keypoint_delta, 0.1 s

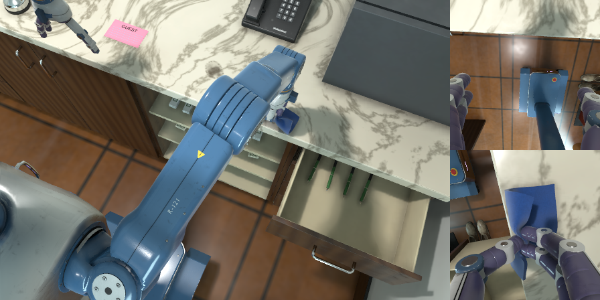R 146 934 519, 3 100 4, 50 -5 87, 0, tips 0 -10 144, 12 4 146, -12 2 146. L -401 786 650, 0 100 0, 92 0 -40, 126, tips 0 75 145, 12 -74 147, -12 -74 147. Camera 1208, 0 92 39, 100 0 0

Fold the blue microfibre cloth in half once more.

R501501500498499500498499500t500530480i500476486m500475484 L500500500500501500500501500
